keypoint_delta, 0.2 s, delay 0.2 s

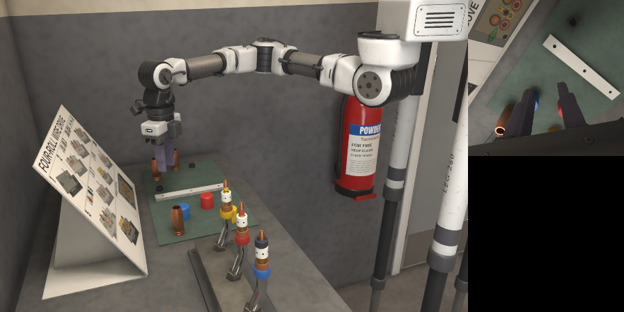R -184 375 871, 0 100 -1, 35 1 94, 30. Base. Camera 494, -1 38 92, 100 3 0

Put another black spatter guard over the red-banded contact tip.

R461543574499501500499501500
